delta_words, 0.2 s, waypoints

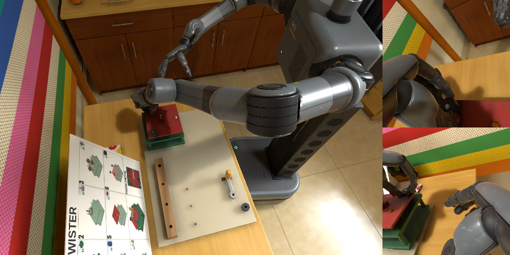R -50 712 728, 13 60 -79, -99 3 -14, 96, tips 17 -13 122, 29 106 123, 6 107 125, -18 107 121. L -148 713 553, 0 100 0, 75 0 -66, 17, tips 17 -30 123, 25 -65 124, 6 -62 124, -14 -43 56. Base. Camera 827, 2 84 55, 100 -2 0

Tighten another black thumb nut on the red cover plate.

R right 0t500500500 L left 1 up 1 cw 4 close 15t502471489i499514495m500513494r500500500 B500500500
